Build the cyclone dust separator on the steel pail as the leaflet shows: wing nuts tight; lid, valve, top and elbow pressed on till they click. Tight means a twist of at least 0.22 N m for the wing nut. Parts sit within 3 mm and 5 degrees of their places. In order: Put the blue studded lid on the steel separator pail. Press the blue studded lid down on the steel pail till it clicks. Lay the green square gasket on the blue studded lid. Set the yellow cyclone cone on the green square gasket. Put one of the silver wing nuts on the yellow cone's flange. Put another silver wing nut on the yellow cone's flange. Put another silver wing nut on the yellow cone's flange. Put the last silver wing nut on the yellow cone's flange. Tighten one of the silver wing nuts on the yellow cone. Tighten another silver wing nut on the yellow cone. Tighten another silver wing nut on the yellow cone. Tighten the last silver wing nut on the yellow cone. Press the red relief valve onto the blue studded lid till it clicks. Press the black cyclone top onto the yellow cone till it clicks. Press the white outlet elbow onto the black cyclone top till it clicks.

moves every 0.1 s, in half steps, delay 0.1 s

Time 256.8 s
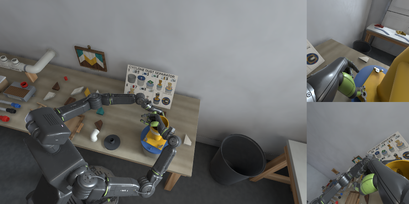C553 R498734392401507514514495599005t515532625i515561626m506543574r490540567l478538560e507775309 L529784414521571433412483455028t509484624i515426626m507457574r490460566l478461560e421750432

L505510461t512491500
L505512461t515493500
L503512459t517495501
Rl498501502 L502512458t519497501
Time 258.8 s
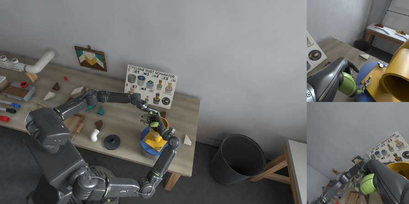C553 R498734391401506515514496599005t515532625i515561626m506543574r490540567l477538560e507776309 L522785414521571433413483455023t514480624i515426626m507457574r490460566l478461560e413751440

L515500509t501501500
L515500506
L514500504
hold
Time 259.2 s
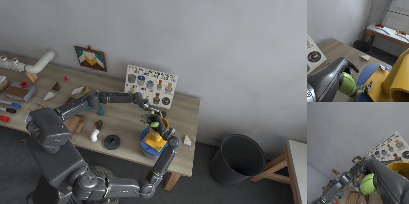C553 R499734391401506515514496599005t515532625i515561626m506543574r490540567l477538560e507776309 L525785416521571433413483455024t515480624i515426626m507457574r490460566l478461560e416751437

hold
hold
L501500504
hold
R501534507l497501502
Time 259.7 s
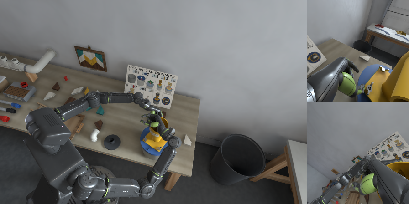C553 R499734391401506515514496599005t515532625i515561626m506543574r490540567l477538560e507776309 L526785416521571433413483455024t515481624i515426626m507457574r490460566l478461560e417751436

R502536503l498502502
R504536502l498501502
R504536502l499501502
Rl498501502
